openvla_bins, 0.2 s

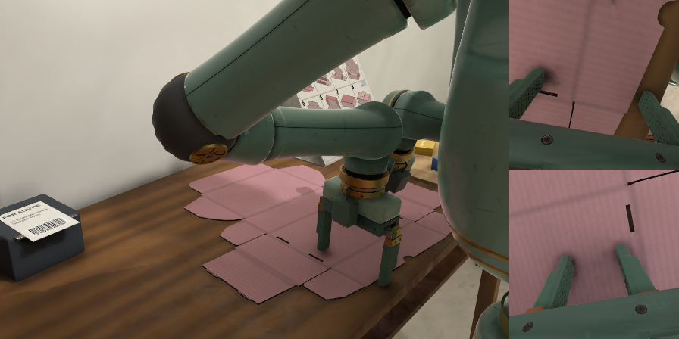R 201 72 986, -22 77 59, 75 -25 61, 50. L 152 138 831, -3 91 41, 66 33 -67, 110. Base. Camera 463, 0 -92 -38

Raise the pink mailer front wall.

128 128 128 128 128 128 116 128 128 128 129 128 128 255 128 128 128
